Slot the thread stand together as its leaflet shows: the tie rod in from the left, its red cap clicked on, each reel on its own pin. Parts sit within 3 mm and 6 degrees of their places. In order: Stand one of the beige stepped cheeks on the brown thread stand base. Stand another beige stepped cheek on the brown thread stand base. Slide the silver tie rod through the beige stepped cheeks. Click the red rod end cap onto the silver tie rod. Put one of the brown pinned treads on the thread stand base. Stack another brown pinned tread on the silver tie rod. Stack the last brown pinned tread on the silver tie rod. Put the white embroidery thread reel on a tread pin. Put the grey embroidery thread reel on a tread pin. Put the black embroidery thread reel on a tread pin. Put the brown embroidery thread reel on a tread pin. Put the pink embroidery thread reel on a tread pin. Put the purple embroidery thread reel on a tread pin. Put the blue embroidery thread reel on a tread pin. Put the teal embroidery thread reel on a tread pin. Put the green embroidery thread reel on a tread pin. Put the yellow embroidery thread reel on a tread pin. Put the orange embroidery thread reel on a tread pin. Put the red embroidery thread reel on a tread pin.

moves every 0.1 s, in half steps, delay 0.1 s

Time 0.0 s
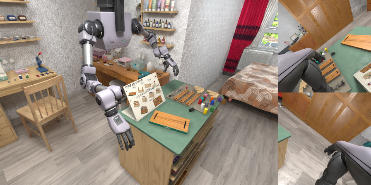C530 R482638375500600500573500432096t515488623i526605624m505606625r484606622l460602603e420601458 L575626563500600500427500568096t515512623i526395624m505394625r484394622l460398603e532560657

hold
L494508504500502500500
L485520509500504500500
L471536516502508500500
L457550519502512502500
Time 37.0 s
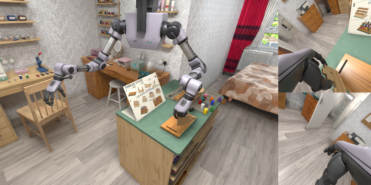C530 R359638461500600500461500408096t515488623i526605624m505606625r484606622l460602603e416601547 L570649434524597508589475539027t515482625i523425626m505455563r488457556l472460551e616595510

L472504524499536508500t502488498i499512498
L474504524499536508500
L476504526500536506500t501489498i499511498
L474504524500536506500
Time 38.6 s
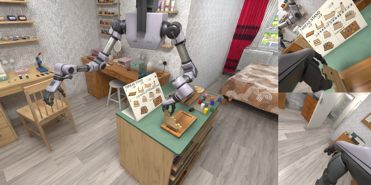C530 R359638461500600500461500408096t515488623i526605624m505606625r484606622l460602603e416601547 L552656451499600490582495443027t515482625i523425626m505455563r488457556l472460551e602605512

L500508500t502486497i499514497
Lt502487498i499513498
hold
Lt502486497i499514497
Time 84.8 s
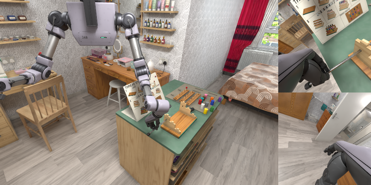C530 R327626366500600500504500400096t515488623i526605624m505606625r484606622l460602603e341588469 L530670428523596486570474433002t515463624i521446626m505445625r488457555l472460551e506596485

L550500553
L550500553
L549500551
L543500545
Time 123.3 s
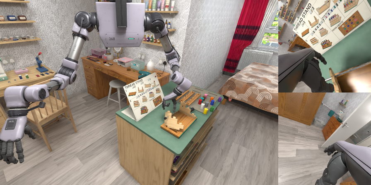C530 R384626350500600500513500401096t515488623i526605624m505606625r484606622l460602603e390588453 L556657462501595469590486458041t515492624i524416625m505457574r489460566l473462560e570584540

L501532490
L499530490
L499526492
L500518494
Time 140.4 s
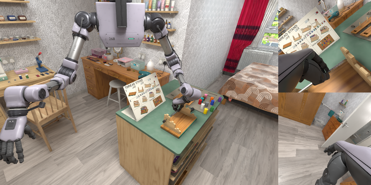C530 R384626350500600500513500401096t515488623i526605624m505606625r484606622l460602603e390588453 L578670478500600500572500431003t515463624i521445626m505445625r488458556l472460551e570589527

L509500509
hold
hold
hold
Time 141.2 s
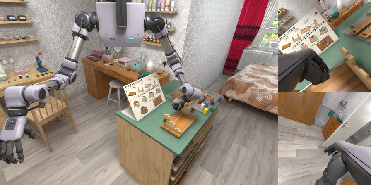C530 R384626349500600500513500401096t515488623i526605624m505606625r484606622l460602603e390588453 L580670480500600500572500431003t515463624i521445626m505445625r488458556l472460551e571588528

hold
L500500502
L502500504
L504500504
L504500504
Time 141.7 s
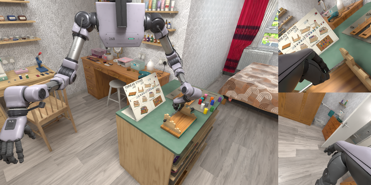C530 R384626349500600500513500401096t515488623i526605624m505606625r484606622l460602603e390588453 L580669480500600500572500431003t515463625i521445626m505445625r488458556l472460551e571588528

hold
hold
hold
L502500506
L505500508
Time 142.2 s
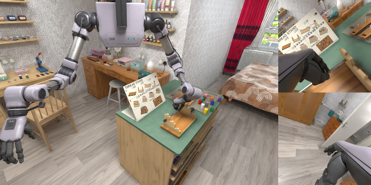C530 R384626349500600500513500401096t515488623i526605624m505606625r484606622l460602603e390588453 L580669480500600500572500431003t515463625i521445626m505445625r488458556l472460551e572587529

L507500508
L504502506
hold
L502500502
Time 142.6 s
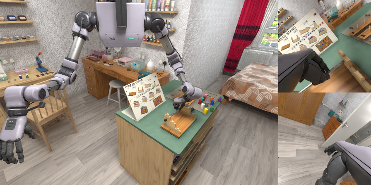C530 R384626349500600500513500401096t515488623i526605624m505606625r484606622l460602603e390588453 L581669482500600500572500431003t515463625i521446626m505445625r488458556l472460551e573587529

hold
hold
L502502504
L507500508
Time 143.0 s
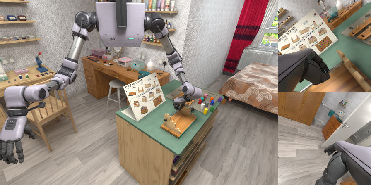C530 R384626349500600500513500401096t515488623i526605624m505606625r484606622l460602603e390588453 L581669482500600500572500431003t515463625i521445626m505445625r488458556l472460551e573586529

hold
Lt502489496i499507497m500504498r500499500
Lt501496499i500503499m500501499r500499500
Lt500501500i500499500m500499500r500501500
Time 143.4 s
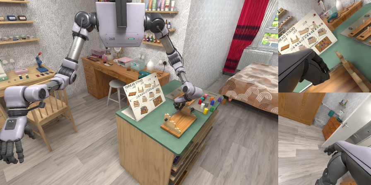C530 R384626349500600500513500401096t515488623i526605624m505606625r484606622l460602603e390588453 L582669483500600500572500431003t515463625i521445626m505445625r488457556l472460551e574586530

Lr500501500
Li500499500m500499500
L500502500t500501500i500499500m500499500
Lt500503500i500497500m500497500
Lt500507499i501493499m500494500r500501503l500501502
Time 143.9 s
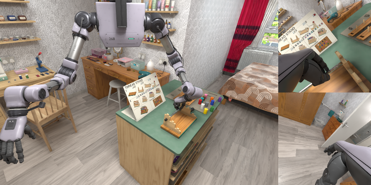C530 R384626350500600500513500401096t515488623i526605624m505606625r484606622l460602603e390588453 L582670483500600500572500431007t515466625i521443626m505443625r488458556l472460551e574586530

Lt500508499i501490499m500490500r500501505l500501504
Li501491500r500500506l501502505
Lt500503500r500501506l500501505
Li500498500r500501505l500501504
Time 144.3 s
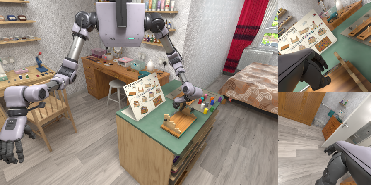C530 R384626350500600500513500401096t515488623i526605624m505606625r484606622l460602603e390588453 L582670483500600500572500431025t515473624i522433626m505433625r488459562l473462556e574586530

hold
hold
Lr500500501
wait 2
L500472500
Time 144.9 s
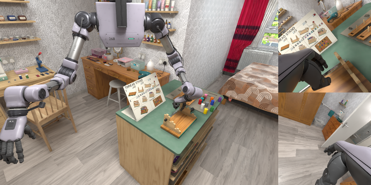C530 R384626350500600500513500401096t515488623i526605624m505606625r484606622l460602603e390588453 L582670483500600500572500431027t515474624i522432625m505432625r489460566l473463559e574586530

L500448500502498498500
L502450496503488492500
L497464490505476488500
L495480488507468486500
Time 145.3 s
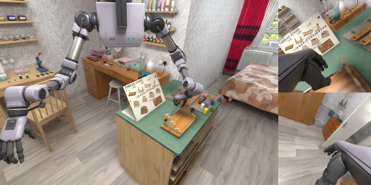C530 R384626350500600500513500401096t515488623i526605624m505606625r484606622l460602603e390588453 L582661482504600502576498436027t515474624i522432625m505432625r489460566l473463559e579581533

L497492486507466486500
L497500484505466484500
L497500484505466484500
L497498484507466484500
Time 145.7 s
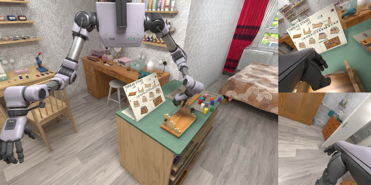C530 R384626349500600500513500401096t515488623i526605624m505606625r484606622l460602603e390588453 L582659479515598509590490457027t515474624i522432625m505432625r489460566l473463559e581579533

L499498484507466484500
L499498482505466484500
L499498480505466484500
L497498480505466484500
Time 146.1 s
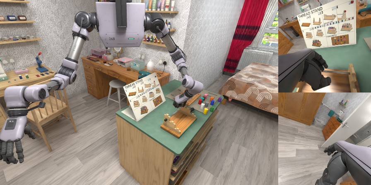C530 R384626350500600500513500401096t515488623i526605624m505606625r484606622l460602603e390588453 L582658476524595519596480480027t515474624i522432625m505432625r489460566l473463559e580581532

L499496480505466484500
L501496480505468486500
L501496478505466486500
L501496480505466484500
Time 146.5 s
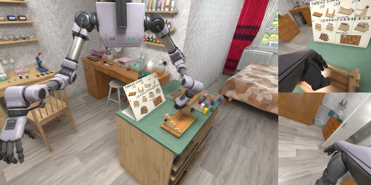C530 R384626350500600500513500401096t515488623i526605624m505606625r484606622l460602603e390588453 L582658472528591529595469504027t515474624i522432625m505432625r489460566l473463559e578583531

L501496480503466484500
L503496480503466486500
L503494480505466486500
L503494480505466484500
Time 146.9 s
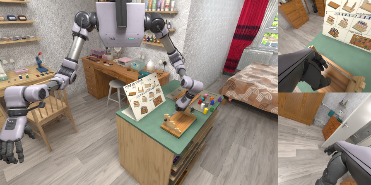C530 R384626350500600500513500401096t515488623i526605624m505606625r484606622l460602603e390588453 L582656468530587540587458527027t515474624i522432625m505432625r489460566l473463559e576585529

L503496480503464484500
L505496482503464486500
L505494482503466486500
L505494482501466484500
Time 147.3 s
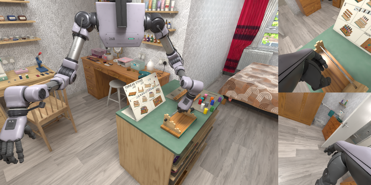C530 R384626350500600500513500401096t515488623i526605624m505606625r484606622l460602603e390588453 L583655464527582550571448547027t515474624i522432625m505432625r489460566l473463559e573587526

L505494482501466484500
L507496482503466486500
L507496482503464486500
L507496484501464486500
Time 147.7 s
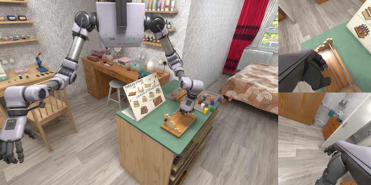C530 R384626350500600500513500401096t515488623i526605624m505606625r484606622l460602603e390588453 L584654460522578558550440562027t515474624i522432625m505432625r489460566l473463559e571589524

L507496486501466486500
L507496486501466486500
L507496486501466486500
L509496485501464486500
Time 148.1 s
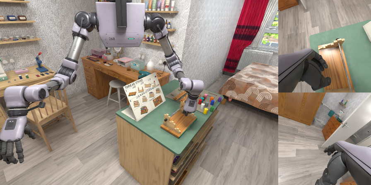C530 R384626349500600500513500401096t515488623i526605624m505606625r484606622l460602603e390588453 L585653457513576564525435572027t515474624i522432625m505432625r489460566l473463559e569591521

L509496485501464486500
L509496485501466486500
L509496487501468486500
L507496491501474488500
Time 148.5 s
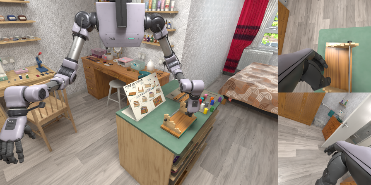C530 R384626350500600500513500401096t515488623i526605624m505606625r484606622l460602603e390588453 L587652454504575566499434575027t515474624i522432625m505432625r489460566l473463559e568592518

L504498494501482492500
L502498496500490496500
hold
hold
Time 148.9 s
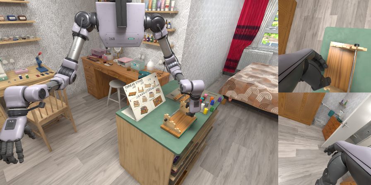C530 R384626349500600500513500401096t515488623i526605624m505606625r484606622l460602603e390588453 L588651453499574567486434574027t515474624i522432625m505432625r489460566l473463559e566593516

hold
B500500501
B498503508
B496508522
B493514538
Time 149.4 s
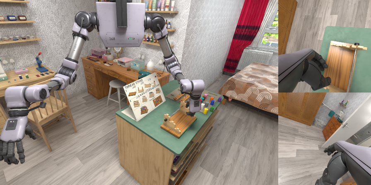C530 R387626348500600500514500401096t515488623i526605624m505606625r484606622l460602603e390588453 L589651455498574567485434573027t515474624i522432625m505432625r489460566l473463559e567593518

L504500502 B490519552
B487522562
B486525568
B486525569
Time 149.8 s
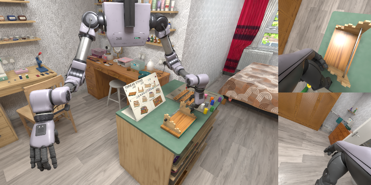C530 R423626343500600500530500405096t515488623i526605624m505606625r484606622l460602603e406588447 L604652482487574566474434570027t515474624i522432625m505432625r489460566l473463559e571593537

B486524566
B487522562
B490518552
B493514539
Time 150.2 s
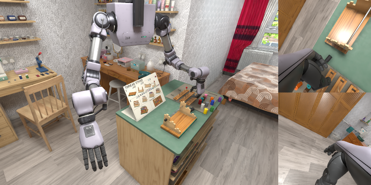C530 R465626345500600500548500412096t515488623i526605624m505606625r484606622l460602603e430588443 L617651516475574562460434564027t515474624i522432625m505432625r489460566l473463559e573593564

B496508523
B498504510
B500504511
B500510525
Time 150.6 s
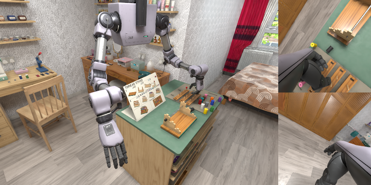C530 R478626346500600500554500416096t515488623i526605624m505606625r484606622l460602603e440588442 L619652527471575560456434561027t515474624i522432625m505432625r489460566l473463559e572593575

B499517542
B498523555
B498527564
B498529570
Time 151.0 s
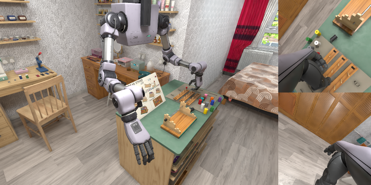C530 R509626351500600500564500424096t515488623i526605624m505606625r484606622l460602603e454588441 L624652549463574556449434555027t515474624i522432625m505432625r489460566l473463559e572593588

B498529570
B498527565
B498524559
B498519548
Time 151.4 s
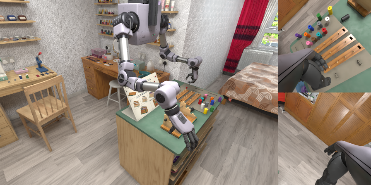C530 R555626367500600500579500438096t515488623i526605624m505606625r484606622l460602603e483588444 L627651584453574547439434543027t515474624i522432625m505432625r489460566l473463559e567593612

B499514535
B500508519
hold
hold
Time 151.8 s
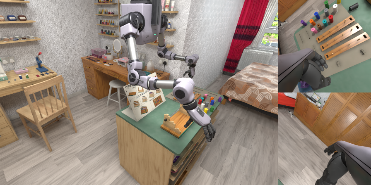C530 R573626377500600500584500446096t515488623i526605624m505606625r484606622l460602603e498588448 L625651600449574543435434537027t515474624i522432625m505432625r489460566l473463559e563593624

hold
hold
hold
hold
Rt500503501i500497501m500497500r500497500l501498501 L502502502502492498500
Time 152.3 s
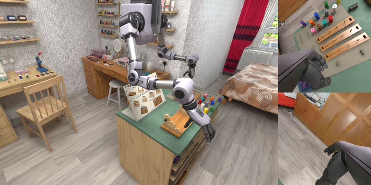C530 R572626376500600500584500445096t515488623i526605624m505606625r484606622l460602603e497588447 L625651599449574543435434537027t515474624i522432625m505432625r489460566l473463559e563593624

Rt500504501i500495501m500495500r500495500l501497502 L506506504504484496500
Rt500505501m500495500r500495500 L508508505505476492500
Rt500505501i500495500m500495500r500495500 L509510507507468489500
Rt500506500i500495500m500495500r500495500l500498501 L509512509507466489500
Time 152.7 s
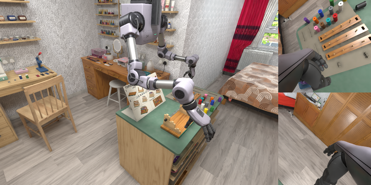C530 R573626376500600500584500446094t515492624i525600626m505602625r484601622l461599605e497588448 L626652599447575539429435528027t515474624i522432625m505432625r489460566l473463559e563593623

Ri500496500m500495500r500495500l501498501 L511512507507466489500
Rt500504500i500496500m500495500r500495500l501497501 L511512507507466487500
Rt500504500i500496500m500495500r500495500l501497501 L511512509509466487500
Rt500505500i500496500m500495500r500495500l500499500 L509514511509466489500
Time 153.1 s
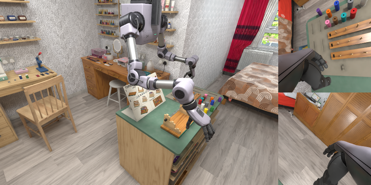C530 R573626376500600500584500446082t515498624i525595626m505595625r485595622l462596606e497588448 L629655601444578529420441505027t515474624i522432625m505432625r489460566l473463559e562594622

Ri500496500m500495500r500495500l500499501 L511512509507466489500
Rt500504500i500496500m500495500r500495500l501496502 L509512507507466487500
Rt500504500i500496500m500495500r500495500l502493503 L509512509507468487500
Rt500504500i500496500m500495500r500495500l500499500 L509512509507466489500
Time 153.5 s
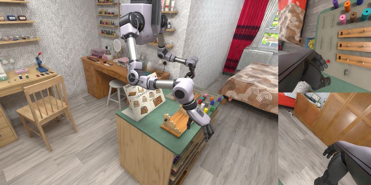C530 R573626376500600500584500446071t515504624i524589626m505589625r485589622l462594607e497588448 L631658602445581519417448479027t515474624i522432625m505432625r489460566l473463559e562595620

Rt500504500i500496500m500495500r500495500l500499500 L509512509507466489500
Rt499504500i500495500m500495500r500495500l501497501 L509512507507466487500
Rt499504500i500495500m500495500r500495500l501496500 L507512510509466487500t500501500i500499500m500498500
Rt500504500i500495500m500495500r500495500l501496500 L509512509509466487500
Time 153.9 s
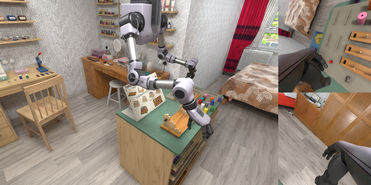C530 R573626376500600500584500446060t515509624i524584626m505583625r486582622l464587610e497588448 L633661604448585509421457456027t515474624i522432625m505432625r489460566l473463559e562596618

Rt500504500i500495500m500495500r500495500l500498499 L507512508507468489500t500502500i500499500
Rt500504500i500495500m500495500r500495500 L507512508507468489500i500499500
Rt500504500i500495500m500495500r500495500 L507512510507466487500
Rt500504500i500495500m500495500r500495500l500498499 L507512510507466487500
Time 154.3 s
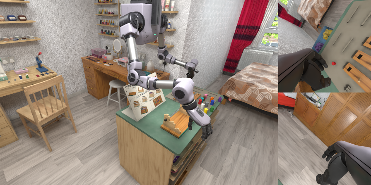C530 R573626376500600500584500446049t515513624i523578626m505576625r487576622l465582610e497588448 L635664606455589502432467434030t515476624i522431625m505430625r489460566l473463559e563597615

Rt500504500i499495500m500495500r500495500l501495500 L507512510509466487500
Rt500504500i499495500m500495500r500495500l501494500 L507512508509466487500
Rt500505500i499494500m500495500r500495500l501494500 L504512506507466487500
Rt500505500i499494500m500495500r500495500l501495500 L505512508507466487500
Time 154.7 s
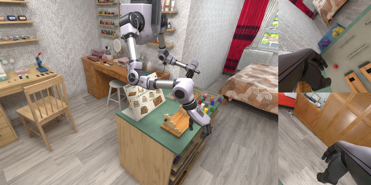C530 R573626376500600500584500446037t515518624i523571626m505570625r487570622l465578609e497588448 L636667607464593496449477417030t515476624i523430625m505430625r489460566l473463559e564597612

Rt500505500i499494500m500495500r500495500l501495500 L505512508507466487500
Rt500505500i499494500m500495500r500495500l501495500 L505512508509468487500
Rt500505500i499494500m500495500r500495500l501495500 L504512506509466487500
Rt500505500i499494500m500495500r500495500l501495500 L504512504507466487500
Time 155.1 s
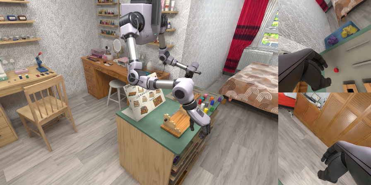C530 R573626376500600500584500446024t515524625i522564626m505563625r488563622l467571609e497588448 L638669609474596494470486406030t515476624i523430625m505430625r489460566l473463559e566598609

Rt500505500i499494500m500495500r500495500l501495500 L504512506507466487500
Rt500505500m500496500l501495500 L502512506509466487500
Rt500505500r500498500l501495500 L502512506509466487500
Rt500506500l501495500 L502510504507468487500
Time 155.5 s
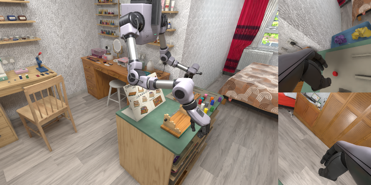C530 R573626376500600500584500446012t515530625i521556626m505557625r488557622l468565609e497588448 L639672610485599494494493400030t515476624i523430625m505430625r489460566l473463559e568598605

Rt500506500l501495500 L502510504507468487500
Rt500503499i500499499m500499500l501496500 L500512502509466487500
Rt500502500i500500499 L500516500509468489500
Ri500501500 L500528500506480494500
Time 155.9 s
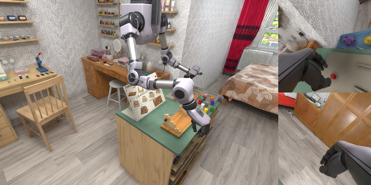C530 R573626376500600500584500446004t515537624i521555625m505556625r488557622l469559609e497588448 L640675611496600498520499402030t515476624i523430625m505430625r489460566l473463559e571598601

Rl500499500 L500538500502490496500
L498528500
hold
hold
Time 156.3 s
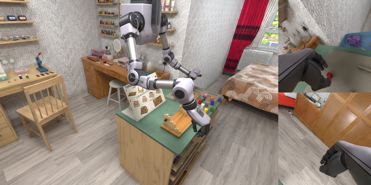C530 R573626376500600500584500446004t515537625i521556625m505555625r488557622l470557609e497588448 L640681611500600500529500404030t515476624i523430625m505430625r489460566l473463559e574598597

hold
L498512500
L496526500
L496528498
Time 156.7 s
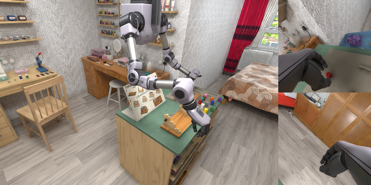C530 R573626376500600500584500446004t515537625i521556625m505555625r488557622l470557609e497588448 L640683611500600500529500404030t515476624i523430625m505430625r489460566l473463559e574597596

L498524500
L500514500
L500506500
hold
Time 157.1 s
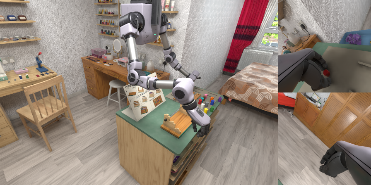C530 R573626376500600500584500446004t515537625i521556625m505555625r488557622l470557609e497588448 L639687611500600500529500404030t515476624i523430625m505430625r489460566l473463559e577597593

hold
Lt500499500i500502500m500501500
Lt500495500i500505500m500505500
Lt500492500i499508500m500508500
Lt500490500i499508500m500510500
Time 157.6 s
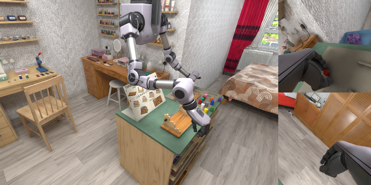C530 R573626376500600500584500446004t515537625i521556625m505555625r488557622l470557609e497588448 L639687611500600500529500404027t515475624i522432625m505432625r489460566l473463559e577597593

Lt500497500m500505500
Lt500497500i500505500m500504500
Lt501498499i500502499m500500499
Lt501493498i500503499m500502499r500500497l500499498
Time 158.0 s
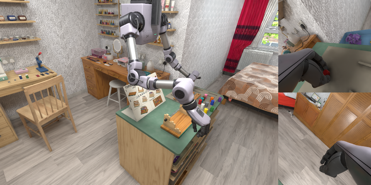C530 R573626376500600500584500446004t515537625i521556625m505555625r488557622l470557609e497588448 L639687611500600500529500404013t514468624i522439626m505441625r489460566l473463559e577597593

L500498500l500500497
L500488500i500504499m500503500r500500497
L500476500i500505499m500503499r500500497l500500498
L500460500l500500498
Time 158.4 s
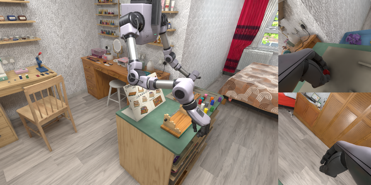C530 R573626376500600500584500446004t515537625i521556625m505555625r488557622l470557609e497588448 L639686611500600500529500404011t515467624i522439626m505441625r489460563l473463557e576597594

L500450500t501494499r500500497l500500498
L500452502
L500462500r500499498l500499498
L500476500
